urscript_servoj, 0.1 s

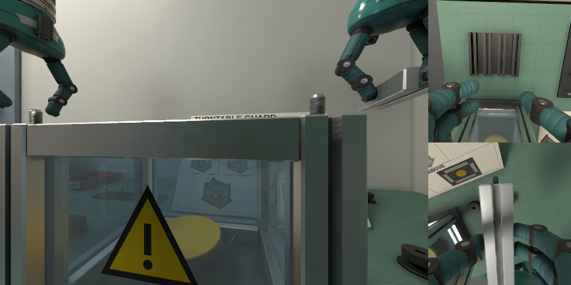R joints 133 109 -74 130 -54 106 10, 304 -321 248, 0 -1 -100, -70 -71 0, 24, tips 0 -21 145, 12 20 146, -12 20 146. L joints 131 69 -84 94 -65 98 26, 497 193 237, -1 0 -100, 88 -48 -1, 43, tips 0 31 145, 12 -30 146, -12 -30 146. Torso joints 418. Base. Head -17 0. Camera 187 -27 172, 96 -30 0, -30 -96 0
servoj([2.3271, 1.9052, -1.2984, 2.2675, -0.9433, 1.8498, 0.1670]) # right
rq_move(207) # right
set_thumb([0.000, -0.021, 0.145]) # right
set_index([0.012, 0.020, 0.146]) # right
set_middle([-0.012, 0.020, 0.146]) # right
servoj([2.2930, 1.2086, -1.4659, 1.6358, -1.1339, 1.7153, 0.4463]) # left
rq_move(167) # left
set_thumb([0.000, 0.031, 0.145]) # left
set_index([0.012, -0.030, 0.146]) # left
set_middle([-0.012, -0.030, 0.146]) # left
set_torso([0.418])
set_base([0.000, 0.000, 0.0000])
set_head([-0.2998, -0.0001])

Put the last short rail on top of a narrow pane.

servoj([2.3389, 1.8003, -1.2887, 2.2996, -0.9079, 1.7914, 0.2220]) # right
rq_move(238) # right
set_thumb([0.000, 0.004, 0.134]) # right
set_index([0.012, 0.000, 0.138]) # right
set_middle([-0.012, -0.001, 0.138]) # right
servoj([2.2861, 1.2075, -1.4680, 1.6362, -1.1353, 1.7102, 0.4446]) # left
set_index([0.012, -0.029, 0.146]) # left
set_middle([-0.012, -0.029, 0.146]) # left
set_torso([0.420])
set_base([0.000, 0.000, -0.0002])
set_head([-0.2970, -0.0003])
